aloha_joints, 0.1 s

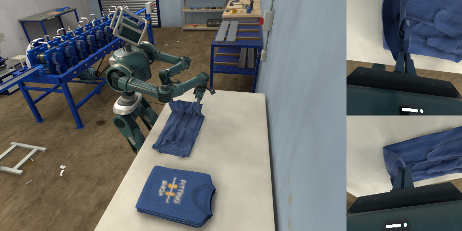R joints 80 12 -82 67 -93 97 -121, 505 -40 965, -18 0 -98, -7 -100 1, 4. L joints 74 11 -87 120 -114 99 103, 308 -29 963, 17 -3 -98, -7 -100 2, 5. Torso joints 445. Base. Camera 738 -1341 1817, -25 77 -58, 96 26 -7
[1.284, 0.186, -1.524, 2.095, -1.994, 1.727, 1.789, 0.04, 1.391, 0.207, -1.436, 1.176, -1.624, 1.697, -2.110, 0.04, 0.445, 0.000, 0.000, 0.000]

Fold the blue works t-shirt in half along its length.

[1.284, 0.186, -1.524, 2.096, -1.994, 1.727, 1.789, 0.03, 1.391, 0.207, -1.436, 1.175, -1.624, 1.697, -2.109, 0.02, 0.445, -0.002, -0.035, 0.000]
